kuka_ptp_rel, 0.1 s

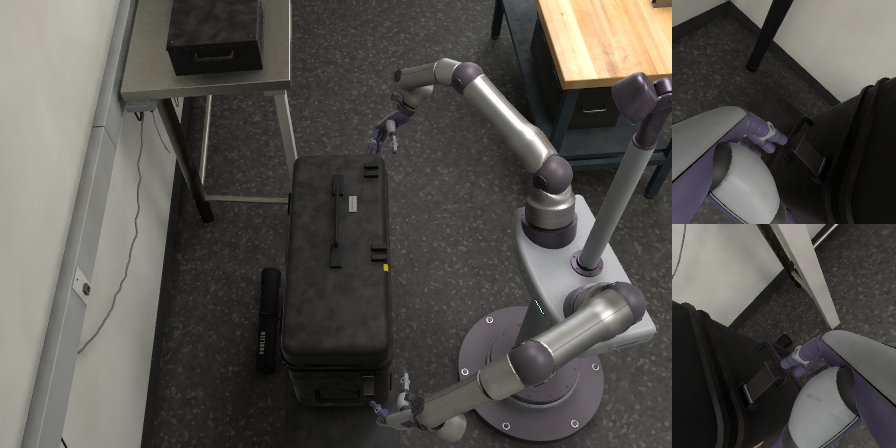R joints 62 50 63 43 56 -6, 402 -631 337, 40 80 -45, 52 -60 -61, 106, tips 17 -12 136, 28 114 137, 6 116 138, -18 116 134. L joints 14 56 80 44 30 2, 607 196 335, -2 -89 -45, -73 -29 61, 106, tips 17 13 136, 28 -114 138, 5 -115 138, -18 -116 134. Camera 795 832 2122, -8 -56 -82, -97 23 -6

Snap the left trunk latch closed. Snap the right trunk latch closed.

R: PTP_REL {A1 -0.48, A2 -0.63, A3 2.59, A4 1.01, A5 -1.70, A6 -1.37}
L: PTP_REL {A1 -0.45, A2 0.21, A3 0.79, A4 1.45, A5 -0.44, A6 -1.32}
